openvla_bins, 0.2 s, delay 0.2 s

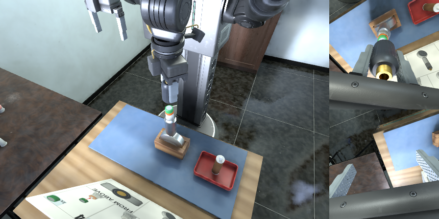R -182 -263 604, 4 67 75, 83 39 -39, 110. L 13 -47 481, 4 66 75, 37 69 -63, 40. Camera 623, -4 -67 -74

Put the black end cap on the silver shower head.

128 128 128 128 128 128 255 127 138 141 128 128 128 69
